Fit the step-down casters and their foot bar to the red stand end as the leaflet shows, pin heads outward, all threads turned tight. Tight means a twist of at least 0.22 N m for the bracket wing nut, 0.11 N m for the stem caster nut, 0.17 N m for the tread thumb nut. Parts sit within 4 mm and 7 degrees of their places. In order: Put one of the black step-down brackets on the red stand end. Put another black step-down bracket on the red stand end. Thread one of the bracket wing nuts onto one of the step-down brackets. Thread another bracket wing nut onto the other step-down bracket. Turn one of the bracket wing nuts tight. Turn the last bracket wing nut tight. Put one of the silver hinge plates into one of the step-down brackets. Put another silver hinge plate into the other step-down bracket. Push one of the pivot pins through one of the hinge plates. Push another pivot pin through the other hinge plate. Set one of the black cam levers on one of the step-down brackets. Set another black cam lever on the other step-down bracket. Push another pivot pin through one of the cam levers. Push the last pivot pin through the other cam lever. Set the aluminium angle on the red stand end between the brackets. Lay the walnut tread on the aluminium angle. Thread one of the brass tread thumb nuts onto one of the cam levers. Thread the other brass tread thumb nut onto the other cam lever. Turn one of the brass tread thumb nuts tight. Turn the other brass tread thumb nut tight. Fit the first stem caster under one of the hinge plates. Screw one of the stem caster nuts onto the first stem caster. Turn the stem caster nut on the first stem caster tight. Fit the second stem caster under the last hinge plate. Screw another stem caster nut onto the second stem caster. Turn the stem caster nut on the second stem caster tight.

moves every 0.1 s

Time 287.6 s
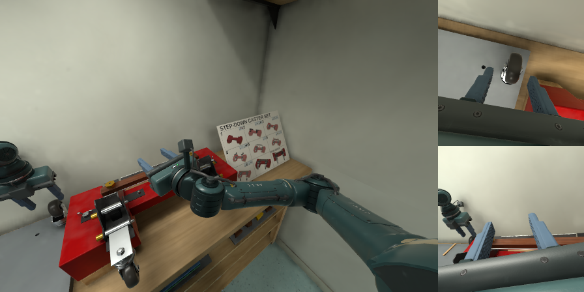C531 R453561337423500563563500577056e567577320 L360602332490598514581500559056e375540249 E485531

L500508502
L500517503501500500500
L500524504
L499526505
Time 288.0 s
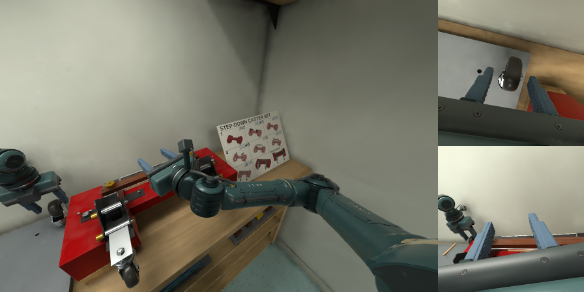C531 R453561337423500563563500577056e567577321 L360609333490598515581499559056e375543250 E485531

L499522504
L498517503501500500460
L499509502501500500460
L500503500500500500460
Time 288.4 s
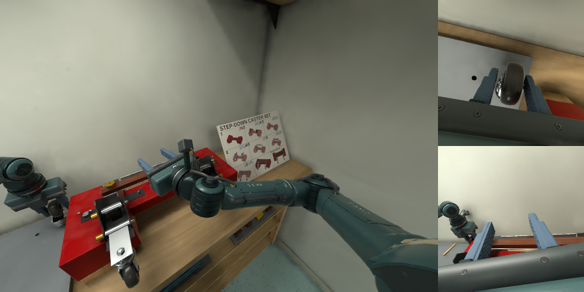C531 R453561337423500563563500577056e567577321 L359615334490598516581499559038e376546252 E485531

L500500500500500500460
L500500500500500500467
hold
L500498500
L500490500e499493500
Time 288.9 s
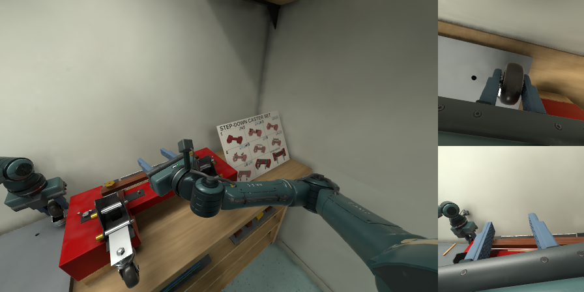C531 R453561337423500563563500577056e567577320 L360615334490598516581499559032e376546252 E485531

L501478500500501500500e499488498
L505461501500505500500e498484495
L511449502500513499500e498483493
L522444503500529499500e499480495
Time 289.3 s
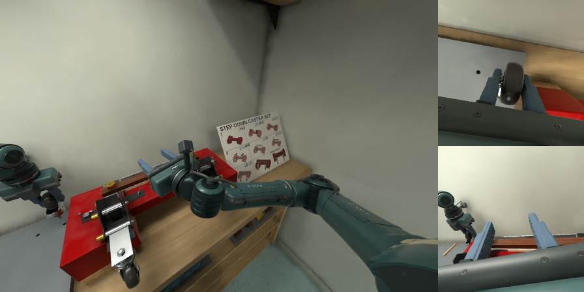C531 R453561337423500563563500577056e567578320 L362602335492598517586498551032e375541250 E485531

L533446504501543499500e500481497
L541448505501551499500
L546452505501554498500
L550457504501555498500
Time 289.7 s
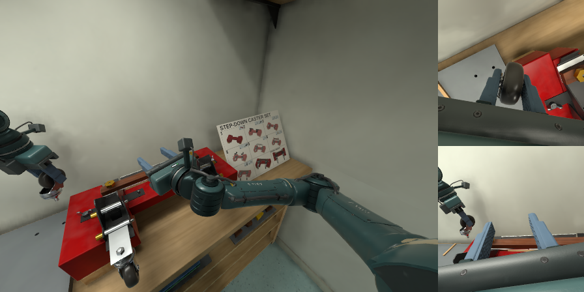C531 R453560337423500563563500577056e567577321 L377579336505598520599497486032e376533250 E485531

L552461504501555498500
L554464504501554499500e514485522
L555466504501554499500e518484526
L556468503501554499500e521486527
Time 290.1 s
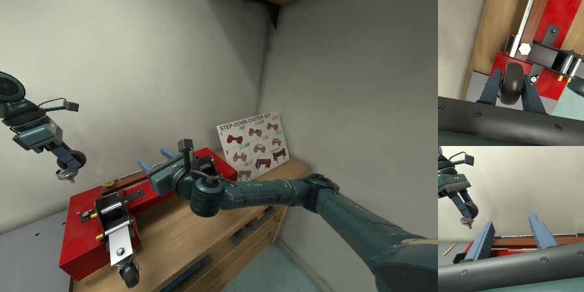C531 R453561337423500563563500577056e567577320 L400564338519597511560497420032e381528259 E485531

L557471503501555499500e526488531
L558474503501555499500e531487534
L559477503501554499500e535489534
L558481504501551498500e538490532
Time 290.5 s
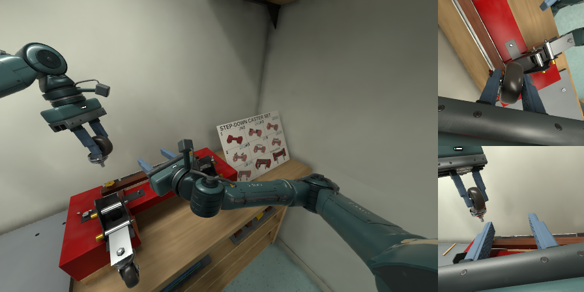C531 R453561337423500563563500577056e567577320 L424554339523597495486498401032e393523272 E485531

L555485504501546498500e539488527
L548491503501533499500e534486520
L540496502501520500500e527490515
L528499502500510500500e518496509
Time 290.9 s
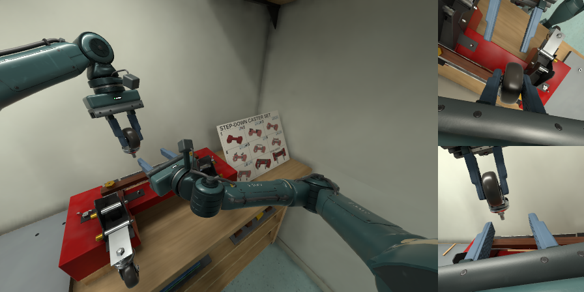C531 R453561337423500563563500577056e566577320 L444550341519597485440500420032e407519281 E485531

L518501502500504500500
L508501501
hold
L500499500
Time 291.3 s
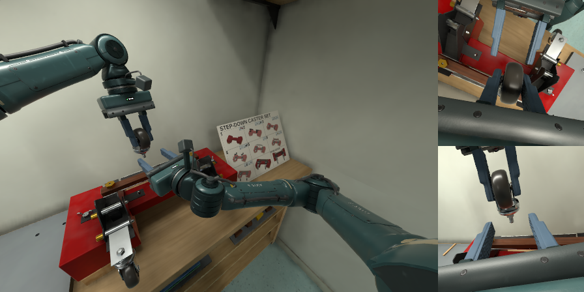C531 R453561337423500563563500577056e567577320 L449550341519597485437500422032e410519283 E485531

hold
R499500501500500500497
R492501505
R484502511
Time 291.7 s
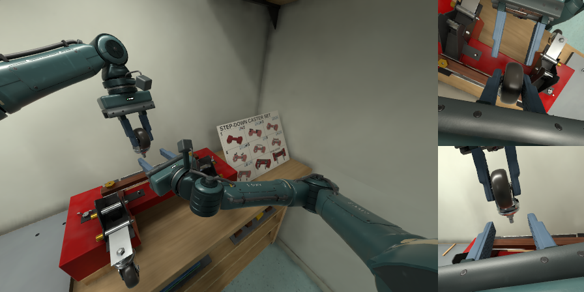C531 R452561338423501563563500577053e566578321 L449550341519597485438500422032e410519283 E485531

R478502515
R477501517
R481500514
R487500510499500501500
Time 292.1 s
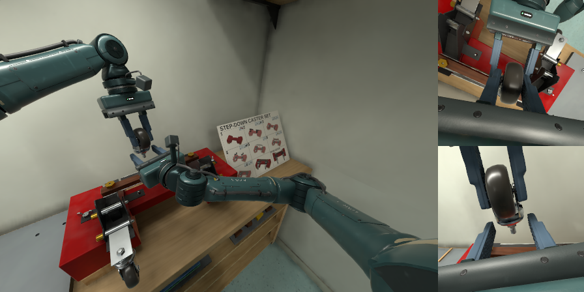C531 R443562344423500563563500577053e558577321 L449550341519597485438500422032e410519283 E485531

R494500506
R498500502500500500491
R500500500
hold
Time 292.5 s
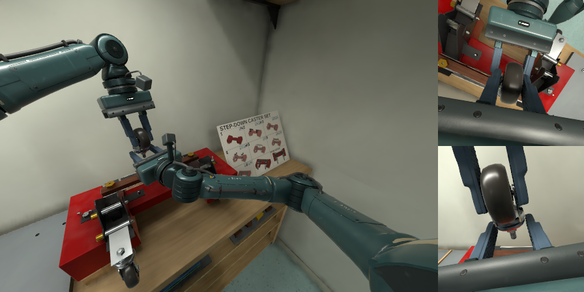C531 R441562346423500563563501577044e556577321 L449550341519597485438500422032e410519283 E485531

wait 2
R501498499
R501496500e501495503
R500495500e500494503
R500496500
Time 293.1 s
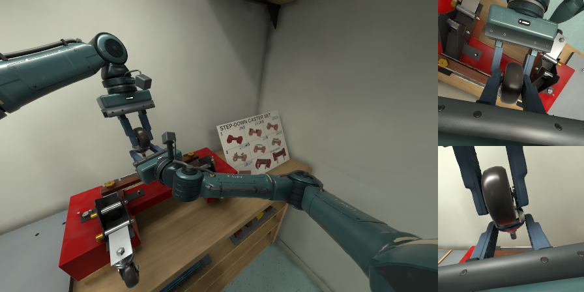C531 R441561346423501563563501577044e557576322 L449550341519597485438500422032e410519283 E485531

R500496500
R500497500500500500460
R500497500501500500460
R500497500501500501490
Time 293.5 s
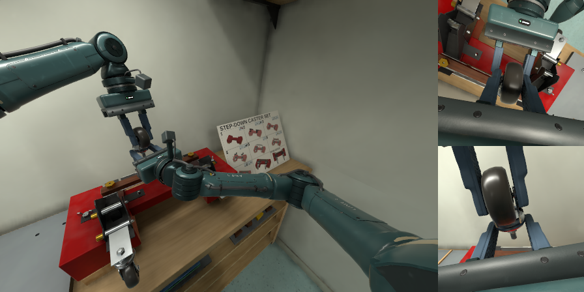C531 R441561346423501563563501577043e557575322 L449549341519597485438500422032e410519283 E485531

R500498500501500501490
R500498500500500501490
R500500500
R500501500
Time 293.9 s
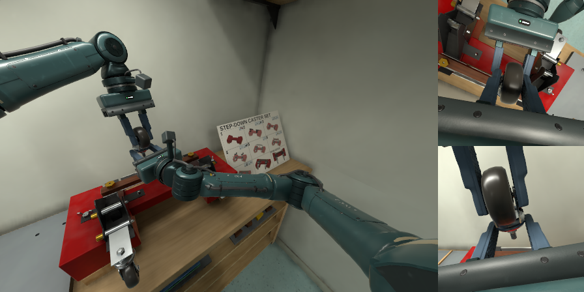C531 R441561346423501563563501577043e557576322 L449550341518597485438500422032e411518283 E485531

hold
R500501500
hold
hold
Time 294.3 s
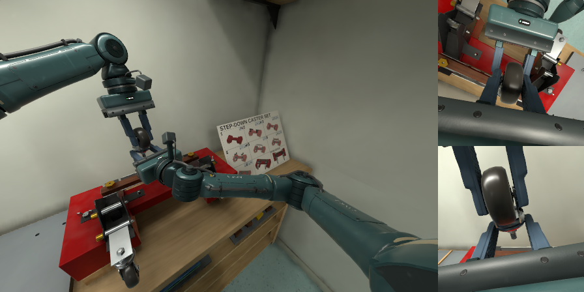C531 R441561346423501563563501577043e557576322 L449550341518597485438500422032e410519283 E485531

L500501500500500499524
hold
hold
hold
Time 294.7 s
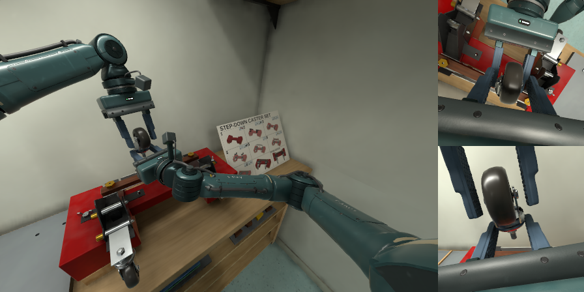C531 R441561346423500563563501577043e557576322 L449550341519597485438500422056e410519283 E485531

hold
hold
L500498500
L498490501
L496479503
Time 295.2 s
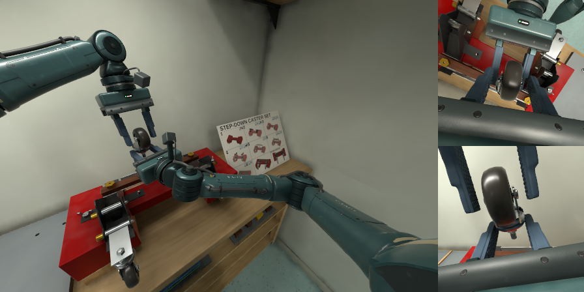C531 R441561346423500563563501577043e557576322 L449548342519597485438500422056e411518283 E485531

L495469505
L494465505e523479501
L496467499e518475496
R501499499501500499500 L497472491500498501500e507475490
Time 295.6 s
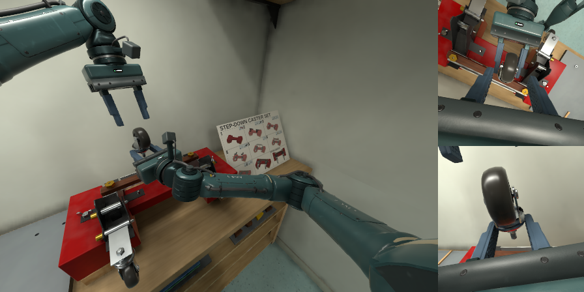C531 R441561346423500563563501577043e557576322 L447534342519597485438500422056e418510283 E485531

R503497499506500495500 L495478477500494501500e483479481
R506496498513500490500 L491485464499489501472e463485471
R506495498521499484500 L486499455499481502500
R505497497526499479500 L483512452499475503500
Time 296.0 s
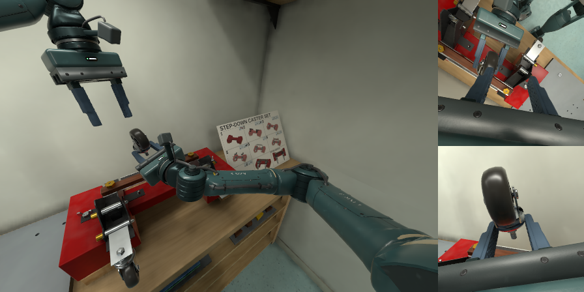C531 R444560345422500562560473575043e559571324 L443530327519597488455498411056e406504272 E485531

R506496498532500474500e509463511 L480525450498469504500
R507495498538500469500e507457510 L477534448497464504500
R508495498542500466500e507454508 L475542449497461504500
R508496498543500465500e506452506 L474546451497460504500
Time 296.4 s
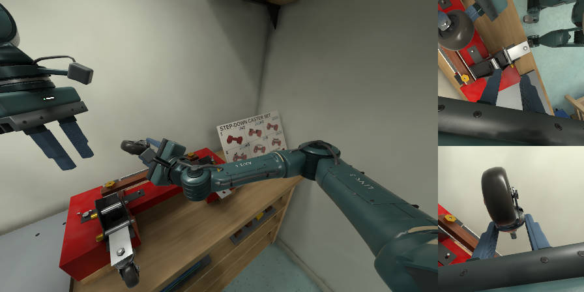C531 R447559344421499562534417543043e563555328 L433545307518598495505494400028e385508251 E485531

R508496499543501465500 L474548455497460504500e468523448
R508495498543501465500 L473549457497460505500e472525449
R507494497543501465500 L473550459497461505500e476528451
R508496497542501465500 L473553460497461505500e481535453
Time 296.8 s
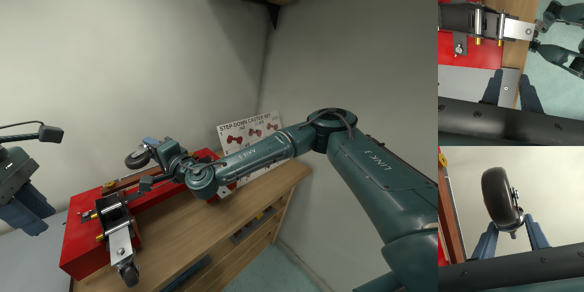C531 R450557343421500562487402483043e563535328 L422566289513599500558492419028e373519230 E485531

R508496498542502465500 L473553462497460505500e486539454
R508496499542502465500 L473553464498461505500e491542454
R507496498542502465500 L473554466498461505500
R507495498540502467500 L472555468497461504500
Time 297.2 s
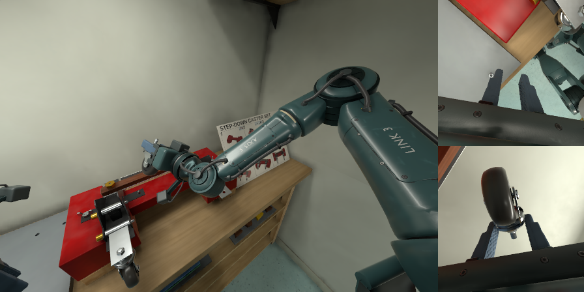C531 R453555343423500563446447435043e558516323 L410588275506600502593495464028e370536210 E485531

R507496499535502470500e489471487 L472555471497463504500
R507496499529502475500e496484492 L472553474498467504500
R507496499521502482500e503496498 L475547480498475504500e509516471
R506497499514501488500e505499499 L479539486499484503500e506505481
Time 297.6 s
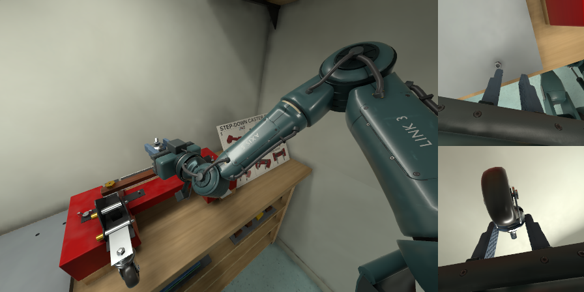C531 R456554342424500565435494424043e556508320 L399610265501600500600499506028e373549195 E485531

R504498500508500493500 L483530491499492502500e503499488
R502499500 L488520495500497501500e502499494
R500499499501500500500 L493511498
hold
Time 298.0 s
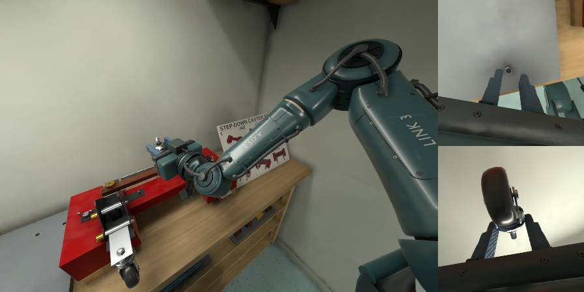C531 R457554342424500565435500424043e557507319 L395618263500600500599500510028e374549191 E485531

hold
R500499500
hold
L499505500
L497514498500499500500
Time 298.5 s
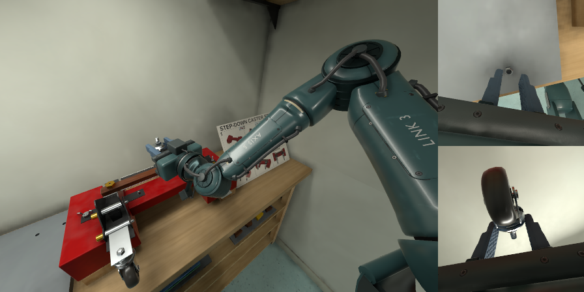C531 R457554342424500565435500424043e557507319 L395619263500600500599500510028e374549191 E485531

L497520498500498500500
L498519499500499500472
L500513500
hold
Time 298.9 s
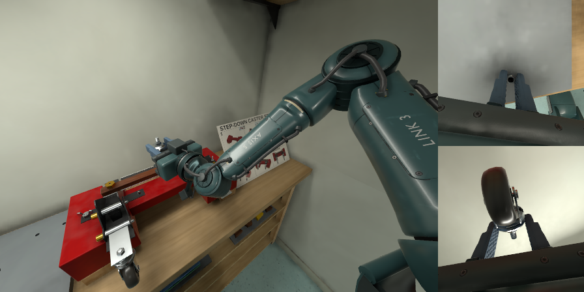C531 R457554342424500565435500424043e557507319 L394626262500600500599500511014e373548193 E485531

hold
hold
L500494500
L500485500
L503473504500499500500
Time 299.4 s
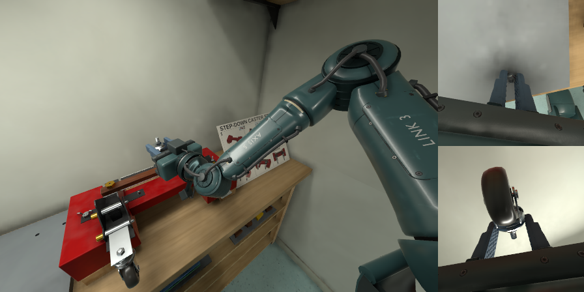C531 R457554342424500565435500424043e557507319 L394623262500600500599500512014e374548192 E485531

L509463510499497501500
L516455518497492502500
L523450524495486503500
L527449528493481504500
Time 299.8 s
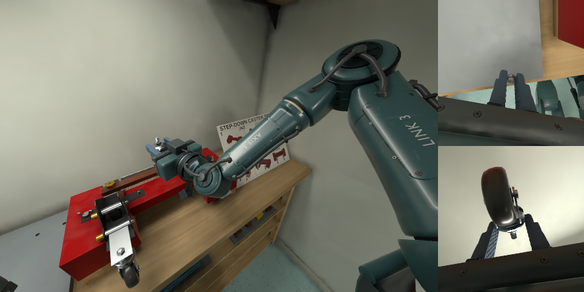C531 R457554342424500565435500424043e557507319 L400605269498600497597503523014e371545202 E485531

L530449530491477505500
L531450532492474505500
L532450533494473506500
L532451533497473507500
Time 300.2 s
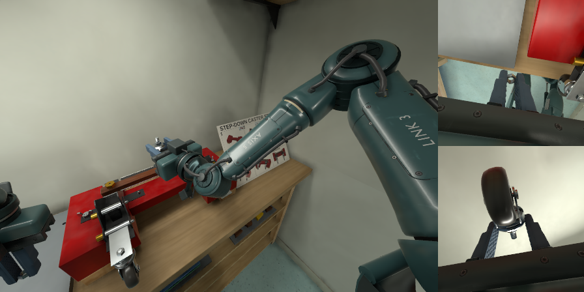C531 R457554342424500565435500424043e557507319 L413584282494599484583514554014e371531230 E485531

L532452534499474509500e524461555
L533454536500474509500e530461550
L534455537501473509500e535462546
L535455538503473508500e541458538
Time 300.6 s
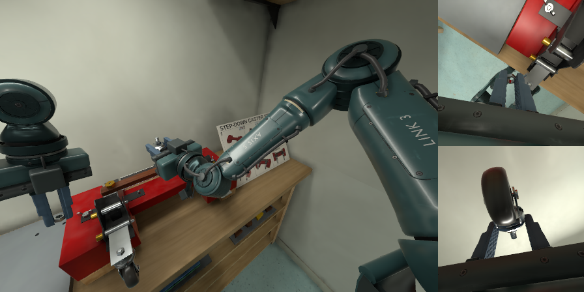C531 R457553342424500565435500424043e557507319 L427564296489597479555523580014e382515252 E485531

L535456538505474508500e545457531
L536458539507475508500e548463528
L537459541508475508500e550471527
L538462543510475506500e552477525
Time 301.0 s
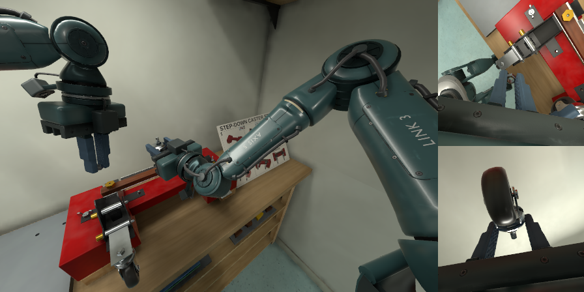C531 R457553342424500565435500424043e557507319 L442546313485597482519521596014e402500265 E485531

L539464544512475505500e553481522
L539468544513478504500e555486521
L539473543512481503500e556493520
L535482539509486502500e554501520
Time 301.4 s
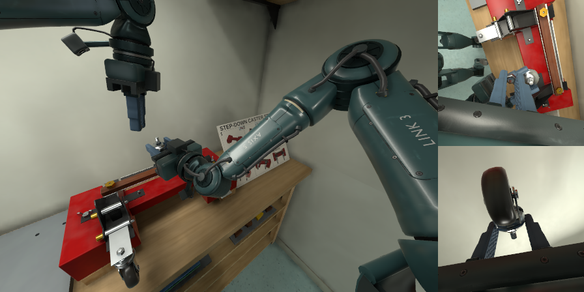C531 R457553342424500565435500424043e557507319 L458532331483598493486505599014e425494275 E485531

L530491533505492501500e549508519
L522497526503496500500
L514501518
L507502509
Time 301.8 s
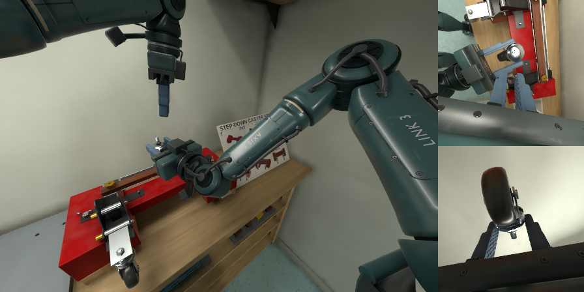C531 R457553342424500565435500424043e557507319 L468530342483599496478500598014e442498281 E485531

L503501503
hold
L500500500
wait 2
B499499498
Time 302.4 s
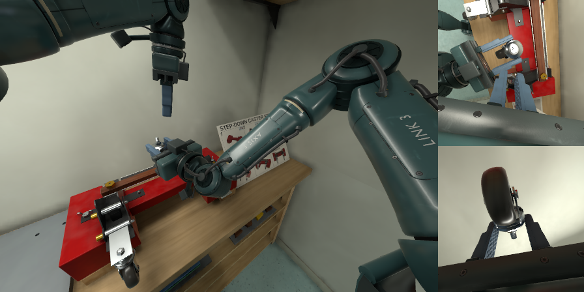C531 R457553342424500565435500424043e557507319 L469530343483599496478500598014e443498282 E485531

B495495489
B488486474
B481478460
B476474452
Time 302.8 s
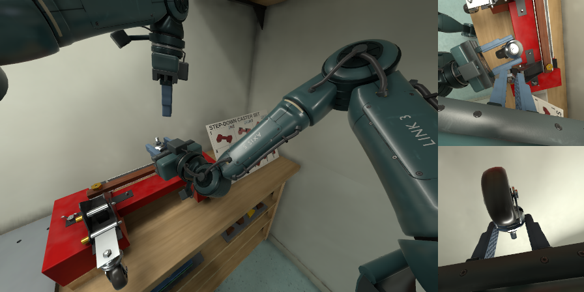C531 R457554342424500565435500424043e558507319 L469531343484599496478500598014e444498282 E485531

B477475452
B481479461
B490488477
hold
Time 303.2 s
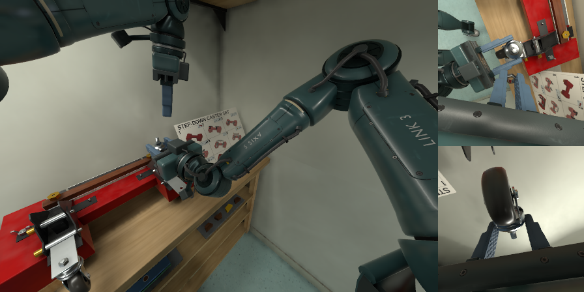C531 R457553342424500565435500424043e556507320 L469530343483598496479500598014e442498282 E485531

hold
hold
hold
hold
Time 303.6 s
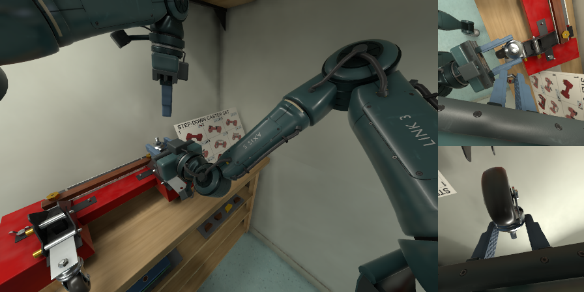C531 R457553342424500565435500424043e557507319 L469530343484599496478500598014e443498282 E485531

hold
hold
hold
hold
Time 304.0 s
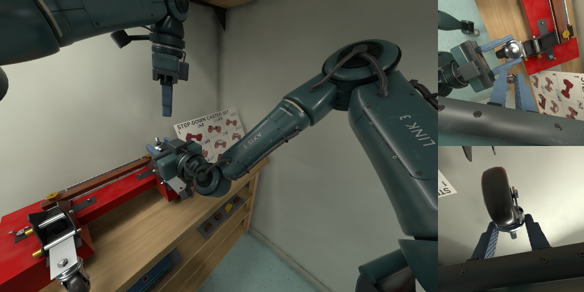C531 R457553342424500565435500424043e557507319 L469530343483599496478500598014e443498282 E485531

R499506492 L500510500
R498514484 L500523500
R496528475 L500540499
R495539471500501500500 L500552499
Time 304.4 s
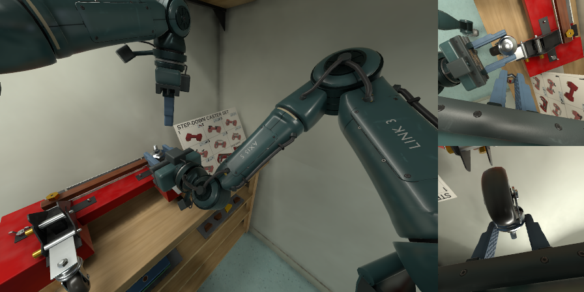C531 R456559337424500565435500424043e552511321 L469539343483599496478500598014e438500283 E485531

R495552470e459539511 L500564499e479515507
R496559474500502500500e464554512 L499568499e483518508
R500564482e485575513 L500568499e487521509
R503565491e507586511 L501564499e491523510
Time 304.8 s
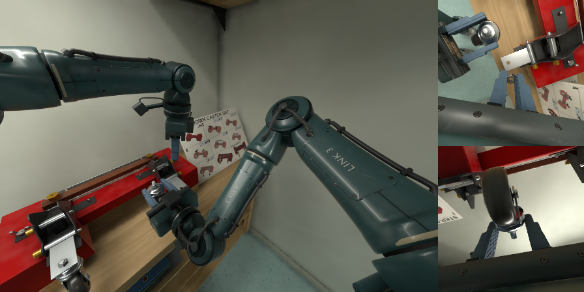C531 R455583325426500567433500426043e540533326 L469566343483599496478500598014e431508286 E485531

R506558500500501500500e520579504 L501555499e494521509
R506548505e524564498 L501543499e497518508
R506535507e523545495 L500530499e499513505
R507524509e521530495 L500520499500501500500
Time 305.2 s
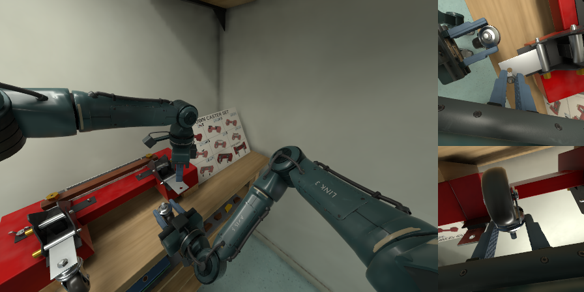C531 R457603326426500567433500426043e548561326 L469586342483599496478500598014e430515289 E485531

R511511516e528517497 L500509500
R515503524e531505499
R517499529
R517499528500501500500e525495500
